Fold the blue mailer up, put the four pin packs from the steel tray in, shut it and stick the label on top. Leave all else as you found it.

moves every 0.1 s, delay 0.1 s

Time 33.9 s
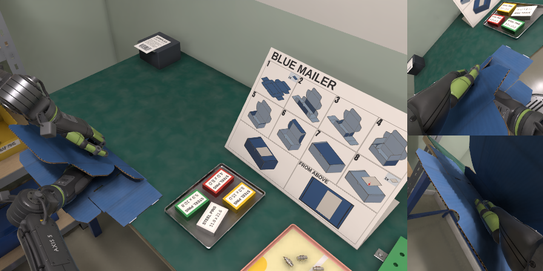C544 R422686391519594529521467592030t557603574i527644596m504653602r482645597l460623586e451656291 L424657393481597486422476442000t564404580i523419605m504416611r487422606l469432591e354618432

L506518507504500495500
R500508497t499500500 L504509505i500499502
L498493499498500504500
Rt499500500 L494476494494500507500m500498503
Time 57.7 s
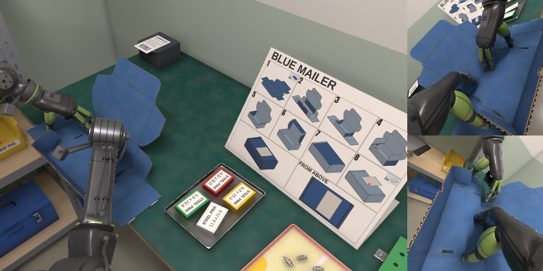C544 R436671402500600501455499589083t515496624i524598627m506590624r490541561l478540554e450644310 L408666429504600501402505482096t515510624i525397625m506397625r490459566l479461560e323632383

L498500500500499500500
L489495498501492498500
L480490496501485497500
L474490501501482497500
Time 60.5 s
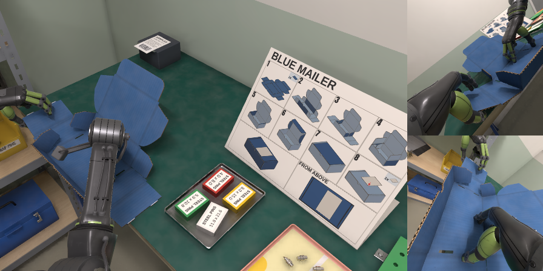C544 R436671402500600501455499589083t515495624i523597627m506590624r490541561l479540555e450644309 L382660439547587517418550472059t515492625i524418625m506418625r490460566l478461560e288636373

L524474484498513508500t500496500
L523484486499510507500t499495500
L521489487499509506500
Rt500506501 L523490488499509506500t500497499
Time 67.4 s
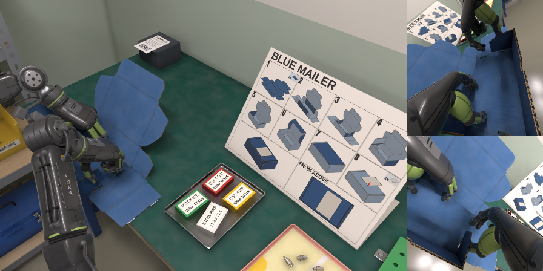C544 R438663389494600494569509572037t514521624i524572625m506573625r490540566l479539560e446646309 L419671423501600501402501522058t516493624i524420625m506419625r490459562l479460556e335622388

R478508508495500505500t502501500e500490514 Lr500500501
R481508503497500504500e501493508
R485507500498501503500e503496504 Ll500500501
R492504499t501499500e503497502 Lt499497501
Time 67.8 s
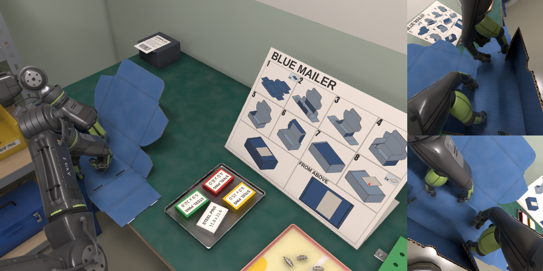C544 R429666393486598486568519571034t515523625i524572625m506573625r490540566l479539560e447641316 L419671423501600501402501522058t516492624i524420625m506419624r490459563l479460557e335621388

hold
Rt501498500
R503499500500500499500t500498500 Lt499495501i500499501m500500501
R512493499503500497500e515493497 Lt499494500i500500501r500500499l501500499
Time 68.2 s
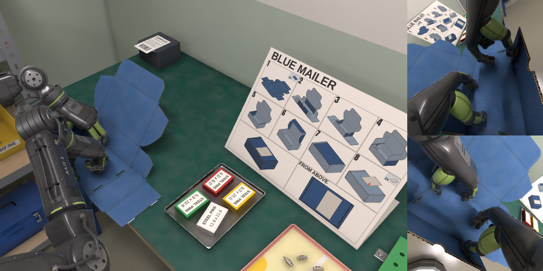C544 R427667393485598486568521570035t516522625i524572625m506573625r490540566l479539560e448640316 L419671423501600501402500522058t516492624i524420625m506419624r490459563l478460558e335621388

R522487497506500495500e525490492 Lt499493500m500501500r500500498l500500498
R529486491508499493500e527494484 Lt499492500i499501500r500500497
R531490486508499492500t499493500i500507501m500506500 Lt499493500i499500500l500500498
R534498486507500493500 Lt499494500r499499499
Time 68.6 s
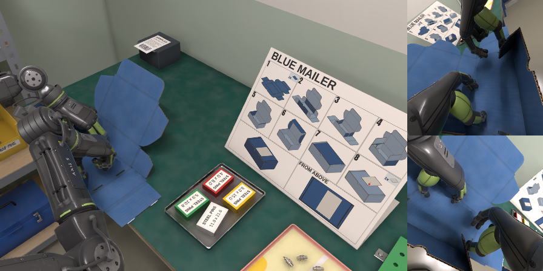C544 R435663391492599493569510572036t516521625i524572625m506573625r490540566l479539560e456638312 L419671423501600501402501522057t516492624i524420625m506420625r490459562l478460556e335621388

R537504489505501495500i500505500 Lt500495500i500499500m500499500
R538508491503500497500t500492500i500508500m500508500 Lt500496500r500500501l500500501
R538508492502500497500t500496500i500504500m500504500 Lr500500502
R537507493502503498500t500486500i500515500m500514500 Lt499497501i500499501l501500502
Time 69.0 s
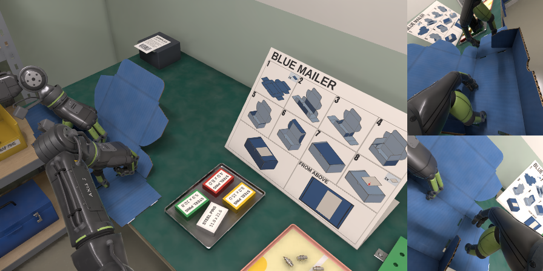C544 R450663386500600502569499572051t515514625i524580626m506580625r490540566l479539560e465638301 L419671423501600501402501522057t516492624i524420625m506420624r490459561l478460555e335622388

R533505496501505499500t500495500i500504500m500504500e511494487 Lr500500502
R521504504500504500500t500486500i500513500m500514500e506494498 Li500498501m500498501
R507503512t500486499i500513499m500514500 Lt500495500i500498500m500500501
R491503516500497500500 Lt500492500i500499500m500501500r500500499
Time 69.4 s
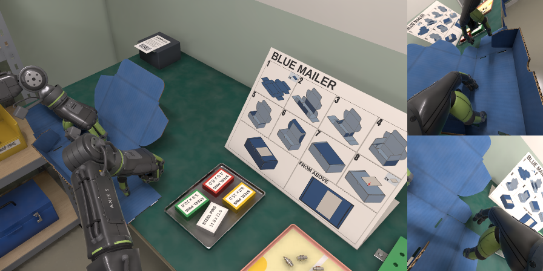C544 R464666385502600503573497568081t515499625i524595626m506595626r490540566l479539560e469636296 L419671423501600501402501522058t516493624i524421625m506419625r490459563l479460557e335621388

R481502514500494499500 Lt500491500i499500500m500502500r500500498l500500498
R475499497500493499500 Lr500500497
R473496481501494499500 Lt500492500l500500498
R479499482501495500500 Lm500501500l500499499
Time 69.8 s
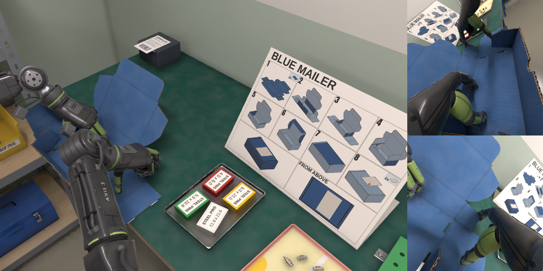C544 R459666388503600504569495572096t515490624i521607623m506603626r490540566l479539560e467636298 L419671423501600501402501522058t516493624i524421625m506419625r490459561l479460556e335621388

R489503493i503492503 Lt500493500i500499500
R497502500i502494502
Ri501495502 Li500499501
Lt500495501m500500501r500500501l500500501
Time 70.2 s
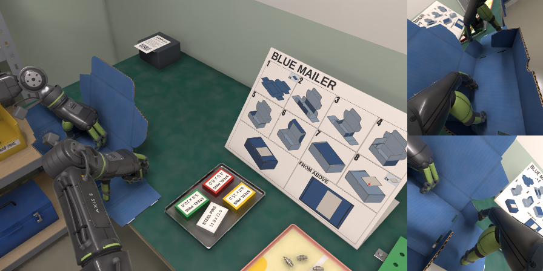C544 R453665383503600505566494575096t515490624i524603625m506603626r490540566l479539560e468638294 L419671423501600502402501522058t515493624i523420624m506419625r490459560l478460555e335621388

hold
R496498500499499500500 Lr500500502l501501502
R488494498500496499500 Lt500496500i500498500
R481491498501493498500i500499500 Lt500495500i500499500
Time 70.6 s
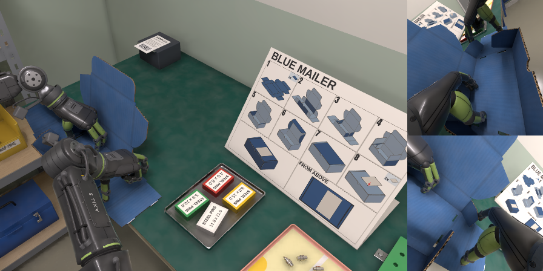C544 R452664382503600505565494576096t515490624i524601626m506603626r490540566l479539560e467638295 L419671423501600501402501522058t515493624i524421625m507419625r490459562l479460556e335621388

R480492502502490498500
R483494508502488499500i500501500
R486497514501485500500i501505499 Lt500496500i500498500
R490500518500482500500i501506498e506491507 Lm500499500
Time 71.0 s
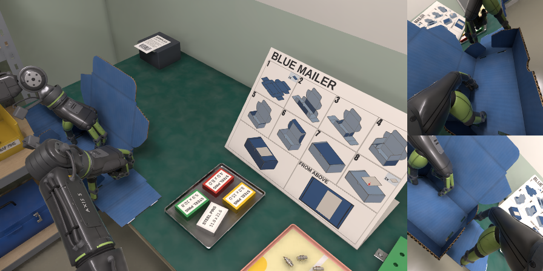C544 R445662383505600508554491584095t515490624i524597627m506603626r490540566l479539560e467638295 L419671423501600502402501522058t516493624i524421625m507419625r490459562l479461557e335622388

R494504521499481501500i501505498 Lr500500501
R500507522498481501500i501504499 Ll500500501
R504510522496481501500 Li500498501
R507510518496485501500
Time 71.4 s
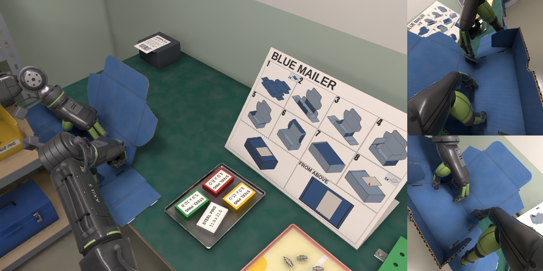C544 R442663391502600507529493595096t515490624i524604625m506603626r490540566l479539560e469634299 L419671423501600501402501522058t516493624i524420625m507419625r490459563l479461557e335622388

R505506510499492501500 Lr500501501
Ri499499500 Lt499497501
Ri499498501 Ll500500501
R500497497500503500500
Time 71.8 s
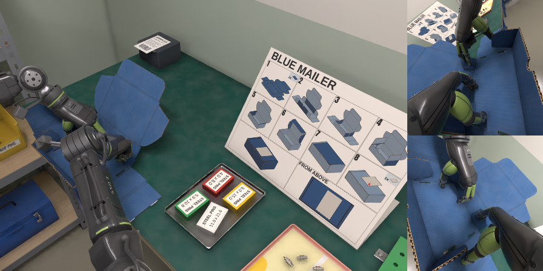C544 R443666396500600504515496599096t515490624i524605625m506603626r490540566l479539560e470632301 L419671423502600501402501522058t516493624i524420625m507419625r490460564l479461558e335622388

R498491488502510500500 Lt499496500
R499487480503516499500 Lt500494500i500499500m500501500r500499499l500500499
R505489475503519499500 Lt500493500r500499498l500500498
R508491478502514499500t500503501i500499500 L495513498t500494500
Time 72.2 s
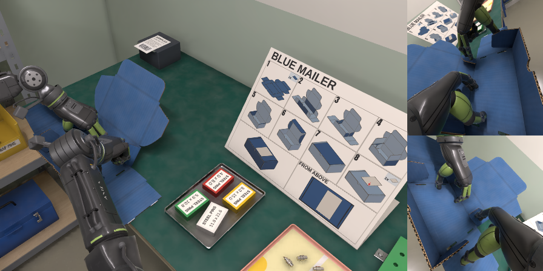C544 R443662391501600507528493596096t515490624i524603625m506603626r490540566l479539560e470634298 L419671423501600501402501522058t516493624i524421625m507419625r490460564l479461558e335622388

R506490488500499498500t500512502i500495501m500495500r500500499l500500499 L495501496
R502488497499487496500t500521503i500491502m500490500r500500497l500500497 L495492488t500495500m500501500
R500486500499483496500t500503500i500496500m500496500r500500501l501500500 L497489475t500498500
R499486499499483496500t500497498m500495500r500500501l500500501 L498493470t500501500i500498500m500498500r500501503l501501502
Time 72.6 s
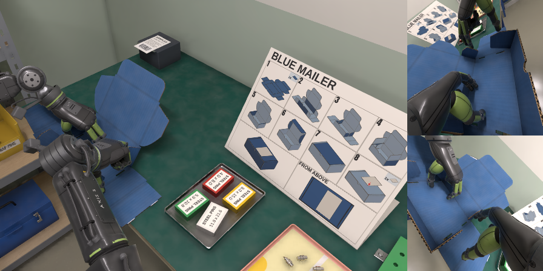C544 R446658386505600508527491596076t515505626i523596627m506596625r490540564l479539558e474631293 L418670420500600501402500522053t515488624i524420625m507419625r490459562l478461557e330624388

R500486500500483496500i500501499m500496500 L497505479
R499503498501507501500t500500499i500498499 L500498510l500500502
Ri500497500 Lr500500501
R498505500500506502500t500503500i501500500m500499500 Ll500499501
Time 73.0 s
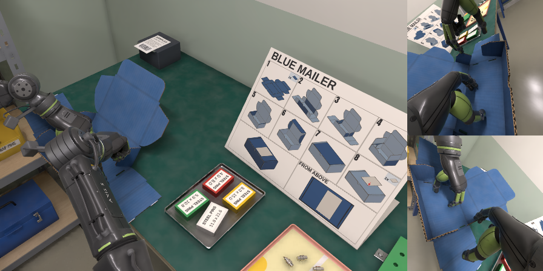C544 R445656385506599509522490597078t515500624i523594625m506592626r490540566l478539559e474631293 L418669417501600501402501521056t515488624i524418625m507418625r490460565l479461559e330624388

Rt500517500i500494501m500492499r500500498l501500499
Rt501530498i499487501m500485498r500500497l501500497
Rt500496500i500499500m500502500r500500501l500500501
R499500499r500500502
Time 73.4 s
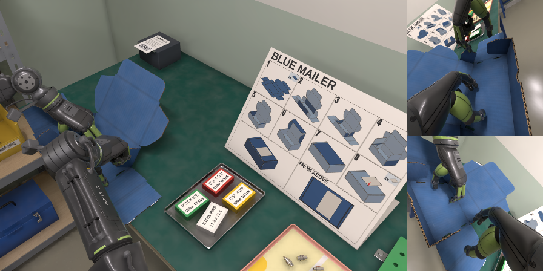C544 R446656385506599509523490597054t515517624i523588626m506584625r490540564l479539558e475631293 L418669417501600501402501522056t515488624i524418625m507418625r491460566l479461559e330624388

R499499499500499500500t500491500i500497499m500500501l500500502 L499500498
R499496500500494499500i500493499 L498502494
R500492501500489497500t500496500i500503500m500503500 L497505489
R500490502499487497500i500508500 L497506487
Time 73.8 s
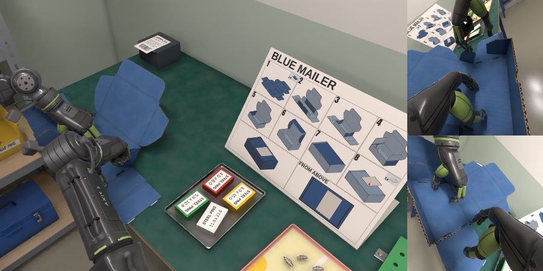C544 R446656385506599509519490598061t515509625i523584626m506585626r490540566l479539560e475630292 L418669416501600501402501522056t515489624i524418625m507418625r491460566l479461560e329624388

R500490502499487497500t500497500i500503500m500503500 L497507488
R501490504500485497500 L498509493
R501490506500484497500t500503500i500497500m500495500 L498512496t501500501
R501491509499483497500t500503500i500496500m500495500 L498513497499500501500
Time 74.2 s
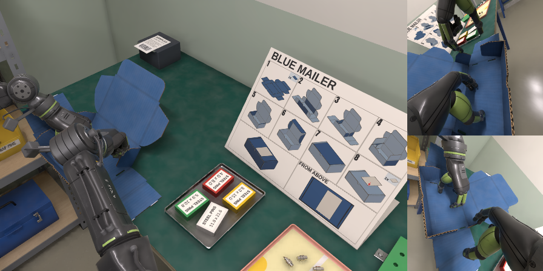C544 R446652387509599509498491600070t515505625i524589626m506589626r490540566l479539560e478626293 L417671413501600501402501522057t513489624i523418625m507418625r491460566l479461560e327627387

R501493511499482497500t500504500m500495500 L497513498t503498501i501499501
R501495512500482497500i500496500m500495500 Lm500500501
R501496512500483496500t500509500i500491500m500495500 Lt504497501
R501498511500483496500i500496500m500495500 Li500498501
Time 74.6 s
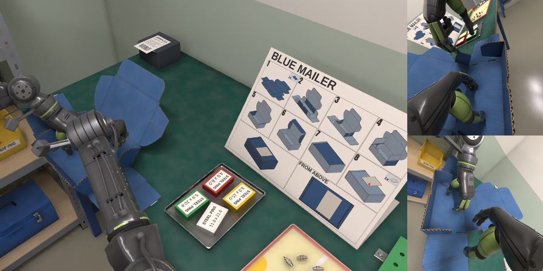C544 R447649391511599511472492596061t515508625i523585626m506583626r490540566l479539560e480621296 L418671412501600501402501522057t513491624i524419625m507418625r491460566l479461560e328626387

R501499511500483497500t500509500i500496500m500495500 Li500497500
R501499512500483497500t500503500i500495500m500495500 Lt504496500
R501499511499484496500t500503500m500495500 Lt505496500
R500499506500490498500t500499500i500498500m500499500 Li500497500
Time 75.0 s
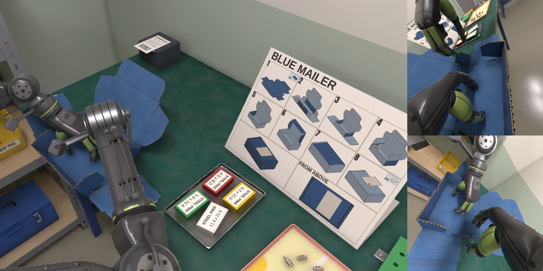C544 R447649396513598514449495586045t516518625i524578626m506577626r490540566l479539560e480618301 L418671412501600501402501522057t513490625i524419625m507418625r491460566l479461560e328626387

Rt500508499i500496499m500496499r500500499l500500499 Lt505495500m499500500
Rt500502499i500498499m500499499r499500500l501500500 Lt505495500i500496500
Rt500508498i500495499m500495499r500500499l500500499 Lt506495500
Rt499498500i500500501m500501500r500500501l500500501
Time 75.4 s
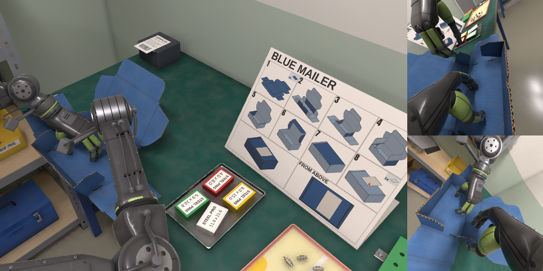C544 R447649397514598515441496581036t516522624i523573625m506573625r490540566l479539559e480618302 L418671412501600501402501522057t514490624i524418625m506417625r491460566l479461560e328626387

Ri500501501 Lt506495501e502512491
Li500497501e506519486
Lt506495501m500501501e508521483
Rl500500499 Le509520482
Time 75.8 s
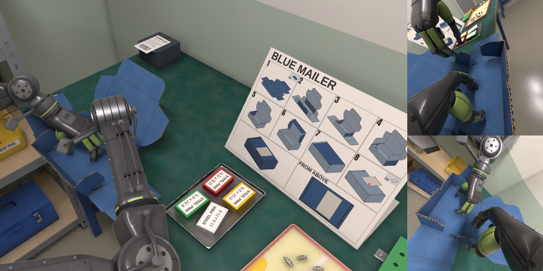C544 R447649397514598515441496581037t515521624i523573626m506573625r490540567l478539560e480618302 L418671413501600501402501522057t514489624i524417625m506417625r491460566l479461560e329629385

Lt507495500e510519481
Le510517482
Rl501500500 Lt507494500
Li500497500
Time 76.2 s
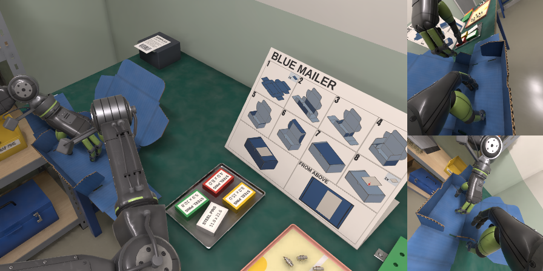C544 R447649397514598515441496581038t515520624i523573626m506573625r490540567l478539559e480618302 L418671413501600501402501522057t514489625i524418626m506417626r491460566l479461560e334635379

hold
hold
R498515499t500501500i500498499
R498529498499499499500t501505499i500496499m500498500r500500499l500500499 Li499498499m501501500
R499531498t500504500i500495500m500496500l500500501
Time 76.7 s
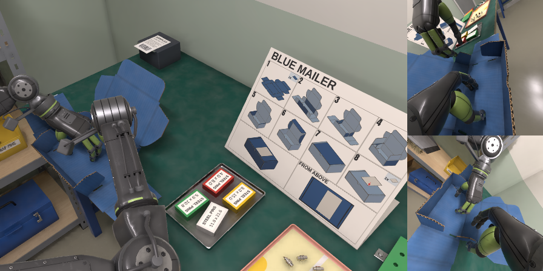C544 R447651397514598515441496581038t515520624i523573625m506573625r490540567l479539560e479619302 L418671413501600501403501522057t515489624i524417626m506417626r491460566l479461560e334635378

R500522499t500504500l500500501
R500513499500499500500i500496501m500496501 Li500501500m500501500
R500504499500498500500t500503500i500495500m500496500
Rt500503500i500494499m500495500l500500499 Lt506493500i500502501
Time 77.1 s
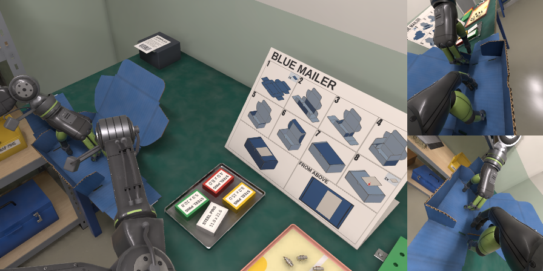C544 R447661397514598514440497580028t515525624i523568626m506569625r490540566l479539560e478622300 L418671413501600502402500522058t515490624i523416625m507418625r491460566l479461560e334635378

Rt500503501i500493500m500495500
Rt500503500i500495500m500495500 Li501503501
Rt500504500i500495500m500495500 Li501503500
Rt500505500i500494500m500495500 Lt506493500
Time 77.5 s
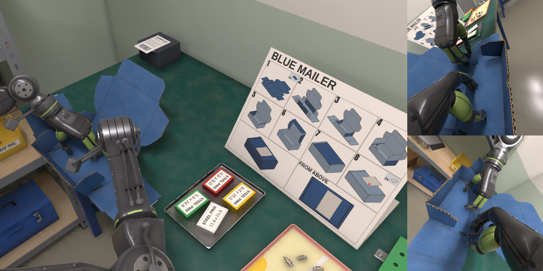C544 R447661397514598514439497579018t515528625i524560626m506563625r490540566l478539559e478622300 L418671413501600502402501522057t515489624i523416626m507418625r491460566l479461560e334635378

Rt500504500i500495500m500495500 Li501504500
Rt500505500i500494500m500495500 Lm499499500
Rt500505500m500495500 Lt506492500
Rt500505500m500495500 Li500505500
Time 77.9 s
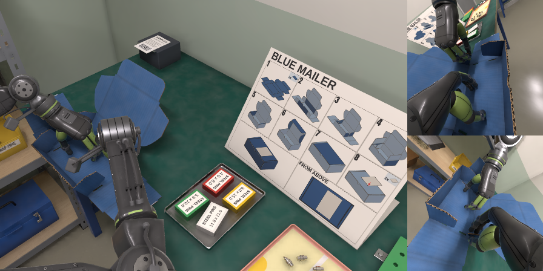C544 R447661397514598514439497579006t515534624i524554626m506557625r490540566l478539559e478622300 L418671413501600502402501522057t515489624i524416625m507418625r491460566l479461560e334635378

Rt500505500m500495500
R498501499500501500500t500507498i499496499m500497498 Li500506500
R494504498501505500500t501515494i498492497m500494496r500500498l501501498
R490507496502509501500t502522490i497488495m499490493r500500497
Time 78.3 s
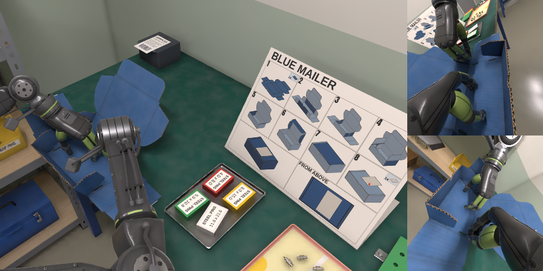C544 R447661397514598514440497580001t515537625i524551626m506554626r490540566l478539559e478623300 L418671413501600502402501522058t515489624i524416625m506418625r491460566l479461560e334635378

R488509496502512502500r500500497l501500497 Li500507500m501499501
R489509497502512502500t503522491m499489495r500500497l500500498 Lt505491500
R491510498501511502500t504522491r500500497l500500498e495509497
R492509498501509502500t505522491r500500497l500500498 Li500507500
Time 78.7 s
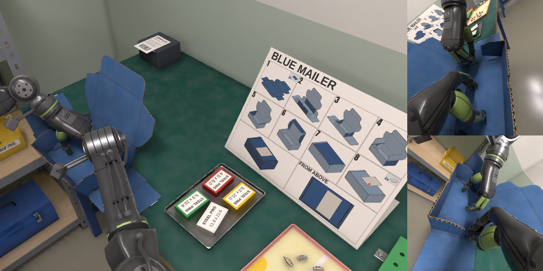C544 R443665396515598515453493588000t513538624i524549625m505553624r490540562l479540556e476627298 L418671413501600502402501522057t515490624i524417625m506418625r491460566l479461560e334635378

R494508499501508501500
R496508499500506501500t507522491r500501497l500501498 Lt505491499
R498510499
R499514498r500501498l500501498
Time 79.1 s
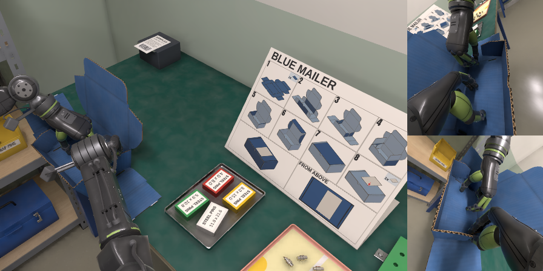C544 R441667396515598516463491592000t512538624i524548625m505553625r490540559l479540554e474630297 L418671413501600502402501522056t515489624i524419626m506418625r491460566l479461560e334635378

R500517497 Li500505500
R502520497498501502500t509523491m500491496r500501499l500501498 L498507496t504493500
R504522497t506523491m500491495r500501500 L499487497i500504499
R506524497 L500465499t502497500
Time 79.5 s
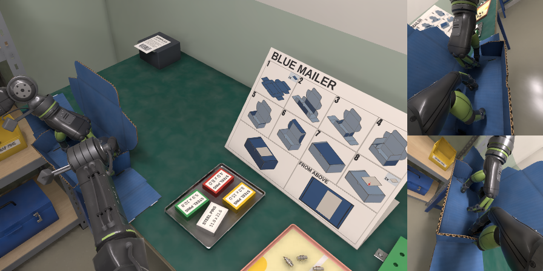C544 R439669396517597518463490592000t511537624i524547625m505551624r490542555l478541551e473631297 L417671412502600501402501521050t518484624i524420626m506417625r491460566l479461560e334636378

L502449501t497505501i500497500m500501500
L499452503500498500500t496510501i500493501m500498500
L490464509501491498500t496509500i500493500m500498499e487492510
L482476514501485496500t498508500i500493500m500496499
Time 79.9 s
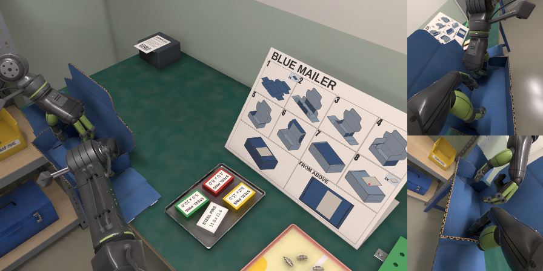C544 R439670396517597518463489592000t510537624i523546624m506550624r490543553l478542550e472632297 L416653412501600501402501520053t517486625i524419625m507417626r491460566l479461560e334631382

L477483517501482495500
L475485517501482495500t499505500i500495500m500496500
L474487517501482496500
L474490516501482496500t500505500i500496500m500495500
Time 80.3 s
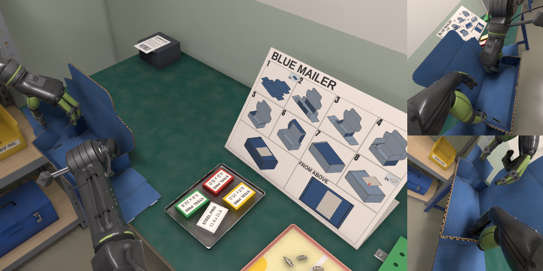C544 R439670396517597518463489592000t510537624i523546624m506550624r490543553l478542550e472632297 L406644418508600505400508496067t515494625i524412625m507412625r491460566l479461560e323632383

L473493516502482495500
L472496516502483495500t500505500i500495500m500495500
L471499516501483496500
L471502515501482496500t500504500i500495500m500496500
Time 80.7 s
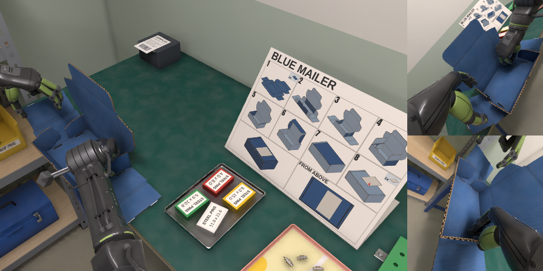C544 R439670396517597518463489592000t510537624i523546624m506550624r490543553l478542550e472632297 L394641425514599510406516470077t515499625i524407625m507407625r491460566l479461560e312636380

L472506513502482496500t500503500
L473511512502482496500t500505500i500496500m499495500
L475516511502482495500t500503500
L478522509501482495500t500504499i500496500m500495500
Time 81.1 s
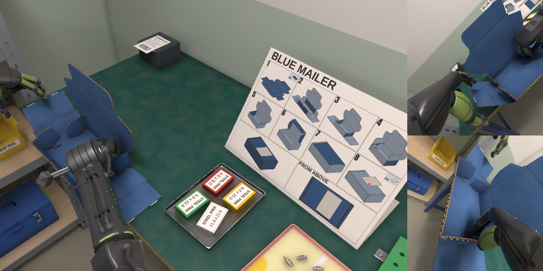C544 R439670396517597518463489592000t510537624i523546624m506550624r490543553l478542550e472632297 L380643431517597516419523447087t515504625i524402625m507403625r491460566l479461560e302641374

L485528506501483496500
L492528503502485496500t500502500
L498517501501491498500
hold
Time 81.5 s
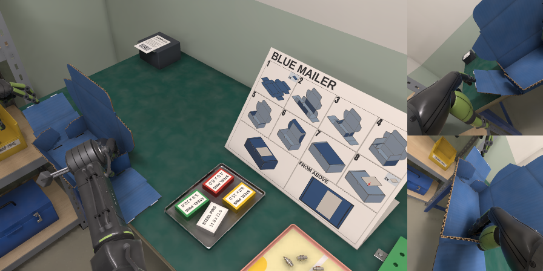C544 R438670396517597518463490592000t509537624i523546624m506550624r490543554l478542550e472632297 L372653433520595523437531429096t515508624i524396625m506398625r491460566l479461560e297648362

Li500503501
hold
L502502504i501503501
L498503513i501503501
